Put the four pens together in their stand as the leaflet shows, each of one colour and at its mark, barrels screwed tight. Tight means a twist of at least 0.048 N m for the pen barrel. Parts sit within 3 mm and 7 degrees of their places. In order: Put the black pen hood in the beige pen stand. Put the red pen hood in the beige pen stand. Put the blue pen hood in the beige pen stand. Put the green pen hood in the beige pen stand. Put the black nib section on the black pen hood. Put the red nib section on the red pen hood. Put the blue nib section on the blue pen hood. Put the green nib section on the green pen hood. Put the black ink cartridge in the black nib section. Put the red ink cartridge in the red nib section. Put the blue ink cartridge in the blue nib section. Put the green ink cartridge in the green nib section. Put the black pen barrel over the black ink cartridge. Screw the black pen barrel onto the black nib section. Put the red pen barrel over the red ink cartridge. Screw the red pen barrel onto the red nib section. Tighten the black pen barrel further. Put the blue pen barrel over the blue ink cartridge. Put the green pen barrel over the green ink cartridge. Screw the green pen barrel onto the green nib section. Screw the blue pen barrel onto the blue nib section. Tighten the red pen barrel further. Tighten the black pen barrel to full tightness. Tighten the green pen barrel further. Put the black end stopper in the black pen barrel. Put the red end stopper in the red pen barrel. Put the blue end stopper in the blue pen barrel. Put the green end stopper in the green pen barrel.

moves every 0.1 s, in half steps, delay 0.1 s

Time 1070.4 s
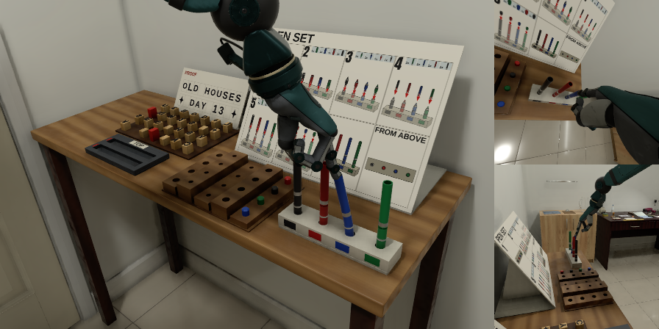C529 R512573375474596488595528517000t533578595i536625614m505540564e419477372

R487520524523560511500i502486505
R491518527523560511500i499485506
R492516529523560511500i496485507
R495514531523562511500i494484507
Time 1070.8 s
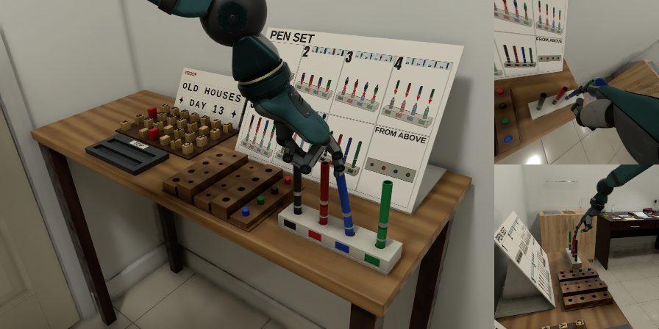C529 R511574380474595517594529480000t533578595i542621613m505540564e418476372

R499512534523562511500i492484508
R501512535523562511500i490483508
R502510532523564511500i489484508
R504510531523564511500i488485507
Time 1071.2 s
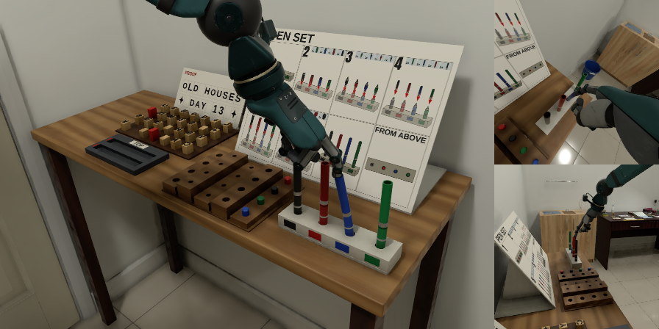C529 R513573388488589545574538444000t533578595i541613617m505540564e417476374

R507508532523564511500i487485507
R508510530524564513500i487487506
R511510528524564513500i487490505
R511508528524566513500i486490504
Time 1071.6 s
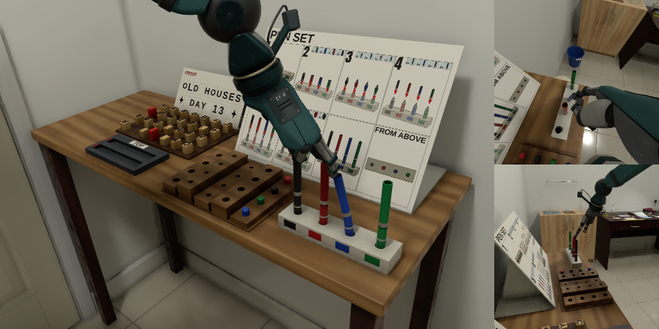C529 R517572392510580560544550425000t533578595i538604622m505540564e417476375

R513508527523566511500i486493503
R513508523523566511500i486495502
R513508518523568511500i486496502
R513508518523568511500i487499501
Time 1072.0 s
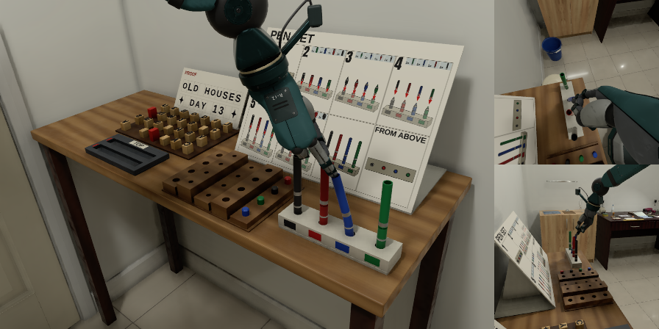C529 R522570394533571562513562423000t533578595i534598624m505540564e418477376

R514508515522568509500i488503500
R515508513524568508500i488506499
R515508508522568509500i488509498
R513508505522568509500i488512496
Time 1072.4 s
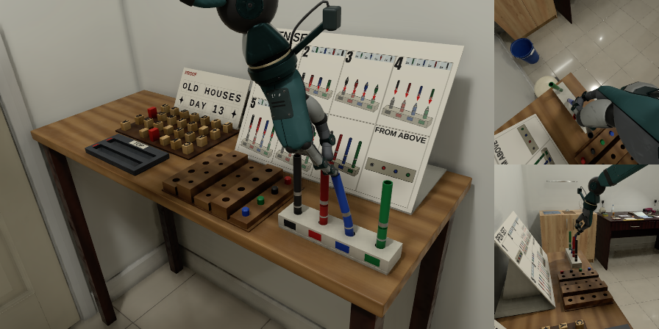C529 R528568392560562550474575439000t533578595i528593626m505540564e421480377

R514508502523568507500i489515495
R513506498523568507500i490517495
R507508501519554506500i492521494
R501510506509530505500i492522494
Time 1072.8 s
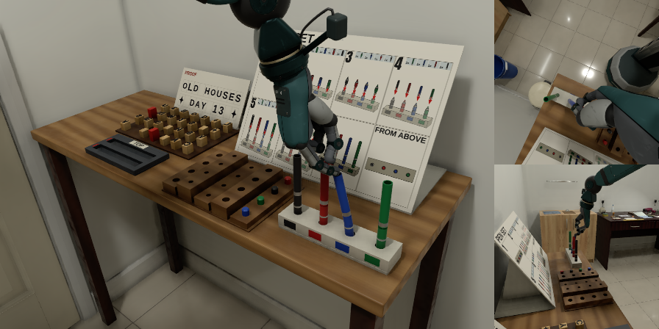C529 R532567389575558531453581465000t533578595i521591626m505540564e423482378

Ri497524493
R495512512i499526492
Ri500525491
Ri500527491
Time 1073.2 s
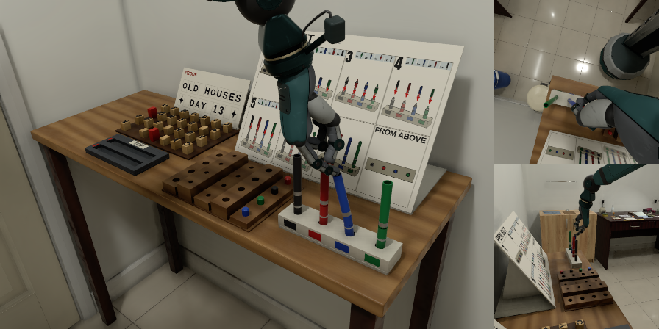C529 R533566388578557524448582474000t533578595i521594625m505540564e424482378

Ri501527490
Ri501528489
Ri502529488
R500516509i500530488
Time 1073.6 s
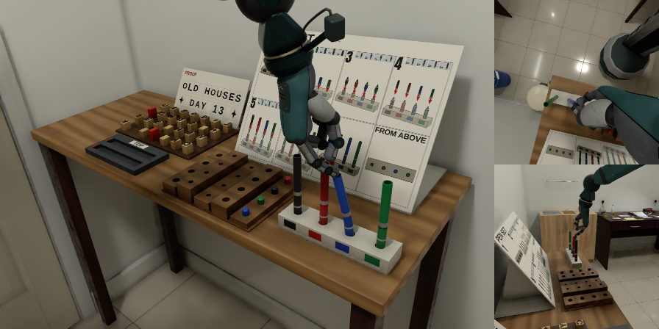C529 R533566388578557524448582474000t533578595i523597625m505540564e424482378

R509512509500502504500i501531487
R518510509501502506500i502531486
R520510510501502506500i502532484
R522512509i503529484
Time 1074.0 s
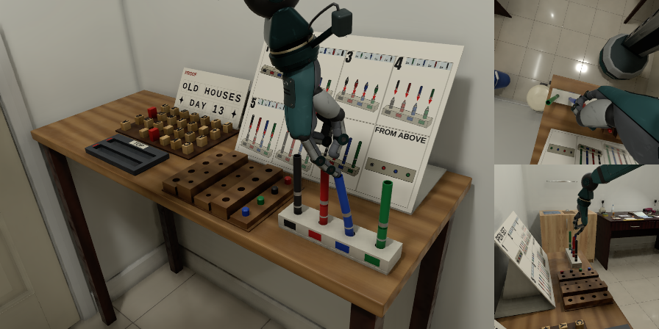C529 R536565389577559524447581474000t533578595i525604623m505540564e425484378

R526514507500500504500i503528483
R528516507500500504500i504524484
R530518507500502504500i504523485
R525518506500502504500i504518487
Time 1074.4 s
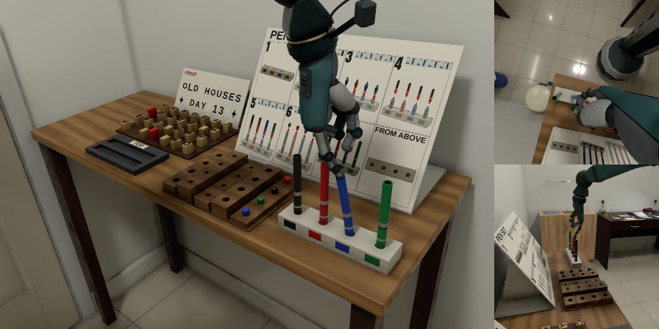C529 R540564389575562524444578473000t533578595i526619617m505540564e430490379

Ri504514490
Ri504510492
Ri505508494
Ri505507495
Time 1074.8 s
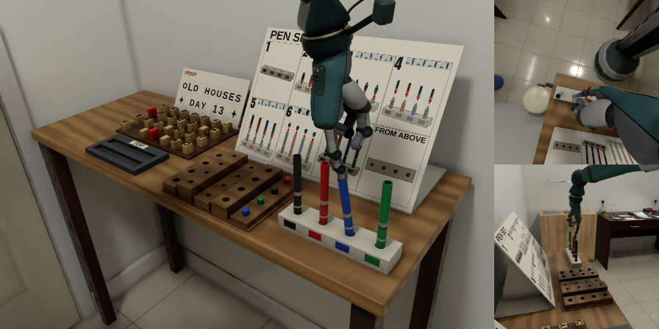C529 R543564390573565523441576474000t533578595i528625614m505540564e434495379

R504514503i505505496
R504512503i505505496
R504510503i505504497
R504506503i505502499
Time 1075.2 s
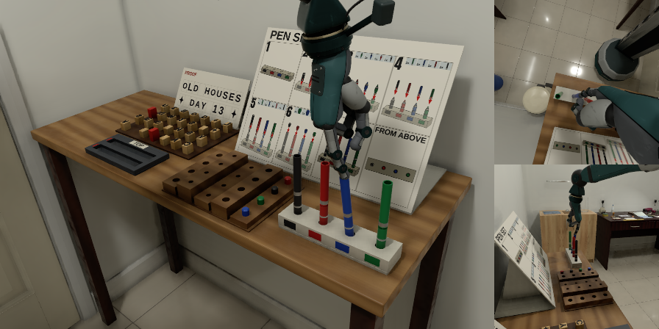C529 R543564390573565523440576474000t533578595i529622615m505540564e434495379

R504502503i504501500
R500498504498488496500i503501499
R494494510493468495500i500499500
R486496516487442495500i499497501
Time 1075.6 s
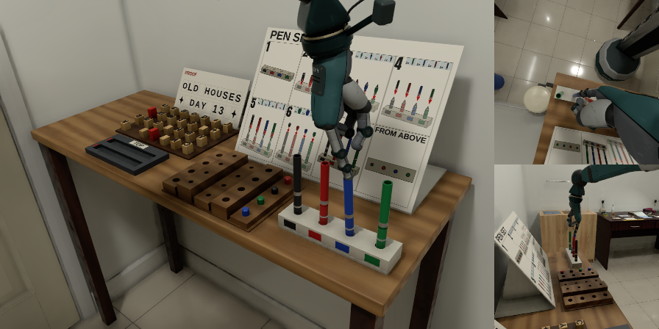C529 R543563390573564524442576472000t533578595i533621617m505540564e433495379

R477498518480416496500i499497502
R470504517474402497500i498493504
R468506511474398497500i497492504
R464508504474398497500
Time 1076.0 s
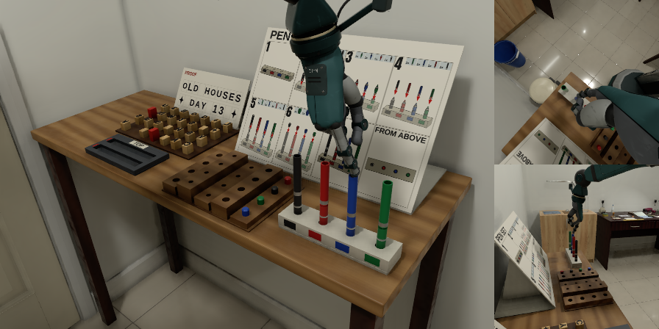C529 R537564395549568554475570433000t533578595i531615620m505540564e429488378

R465508497474400497500
R466506490473400500500i499499500
R465506484473400500500
R470506479473400500500
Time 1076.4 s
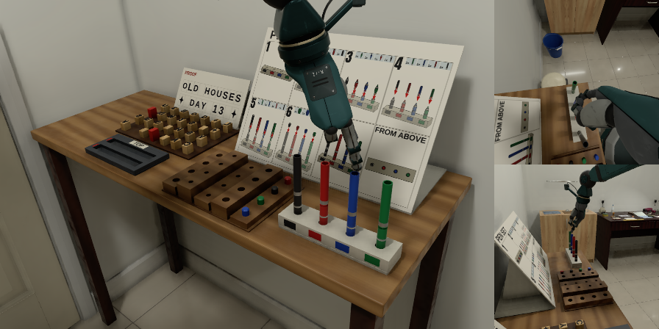C529 R529565394513578562524558422000t533578595i529610621m505540564e427486377

R474506475474400497500
R483506470474400497500
R489504468473400500500
R496502464473400500500
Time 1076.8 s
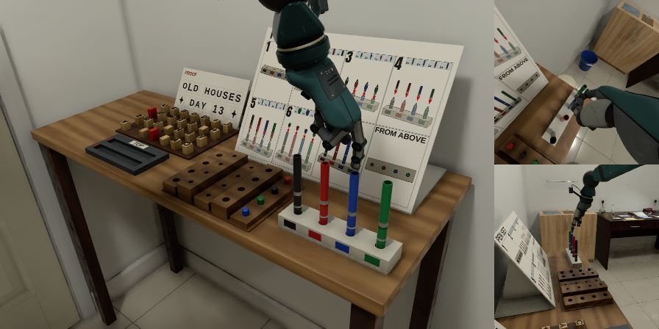C529 R523567388476588541573544448000t533578595i529610621m505540564e426485374

R500500462473400500500
R505498464473398500500
R510496466473396500500
R519496471473396500500
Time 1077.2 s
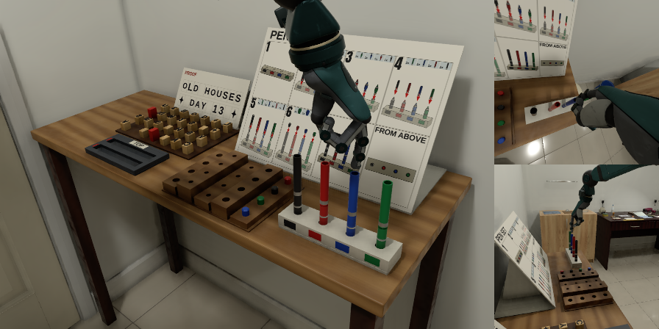C529 R522567379461592499592539503000t533578595i529610621m505540564e429488373

R524496473473396500500
R532496478473396500500
R535492485473394500500
R536492491473394500500
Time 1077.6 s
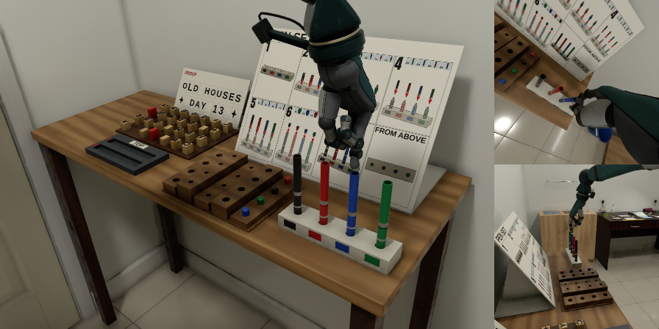C529 R528566372479588458569544557000t533578595i529610621m505540564e433494373

R537492498473392500500
R538492504473392500500
R537492511473392500500
R533492517475392499500
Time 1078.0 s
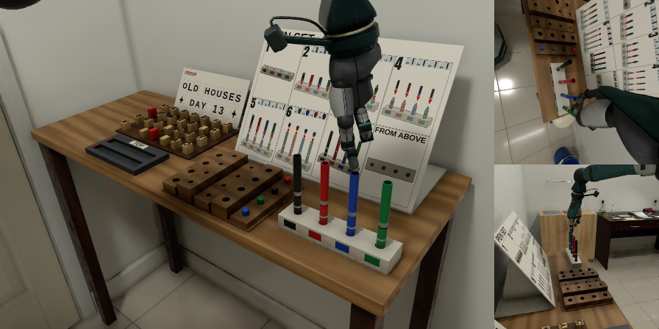C529 R537564371521578441513558581000t533578595i529610621m505540564e437501375

R527494524474390497500
R522494532474390497500
R513496536474390497500
R508500534477402498500
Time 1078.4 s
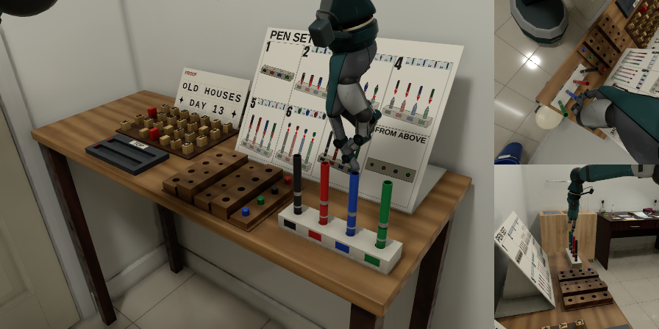C529 R544562377562567461458572555000t533578595i529610621m505540564e438502377

R502500526481424498500
R500500518488452499500
R497500508496478500500
R499500503498494501500
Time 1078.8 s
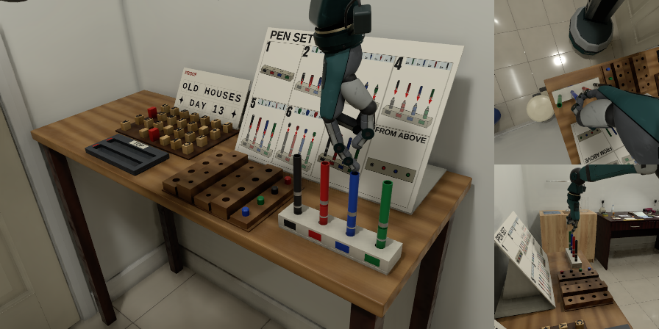C529 R546562384577563493438577514000t533578595i529610621m505540564e436498379

hold
hold
hold
hold
hold
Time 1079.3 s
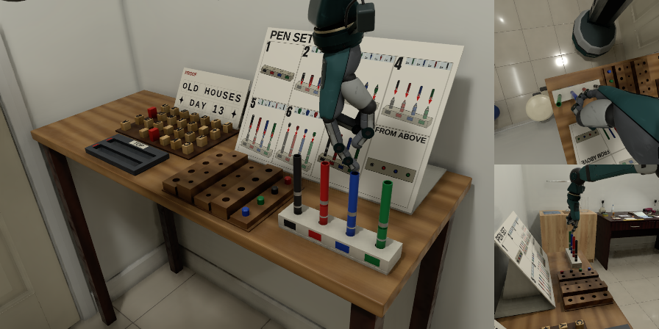C529 R546562384577563493438577513000t533578595i529610621m505540564e436499379

R500504500
R500506500
R500508500
R499508498
R499508498
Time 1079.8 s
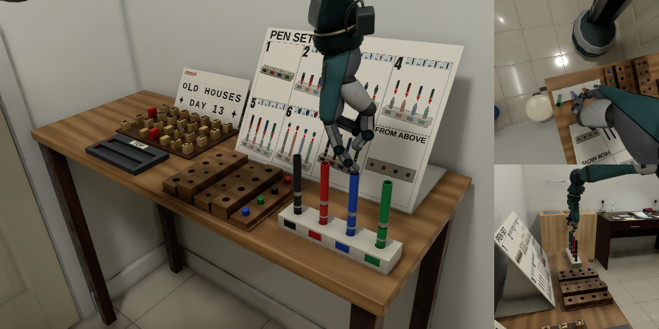C529 R546563384577563493438577513000t533578595i529610621m505540564e436499379

R500506500
R501508502
R501508502
R502508499
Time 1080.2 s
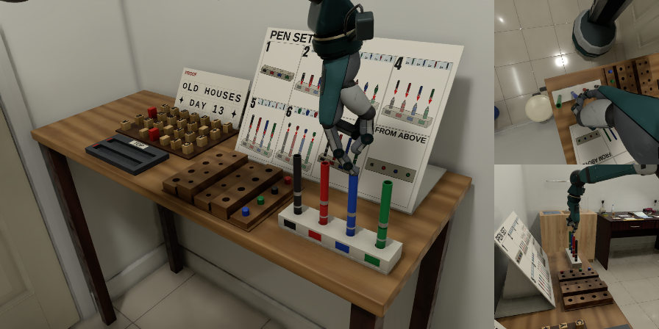C529 R545564384577563493438577513000t533578595i528608622m505540564e436499379

R502508499
R500510500i501504499
R496510500i501505498
R490510498501500497500
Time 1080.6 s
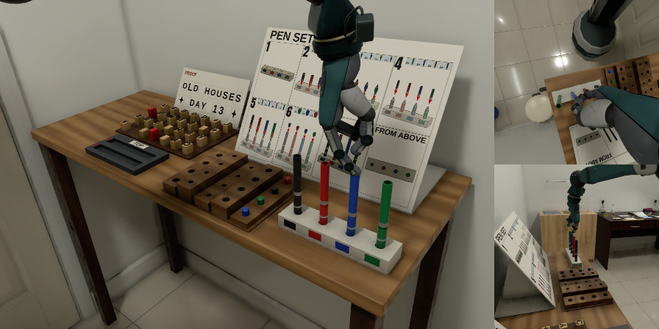C529 R545565384577564493437577513000t533578595i528606623m505540564e436499379

R485510496
R483510497i501508497
R483512497501500497500i501509497
R484512499
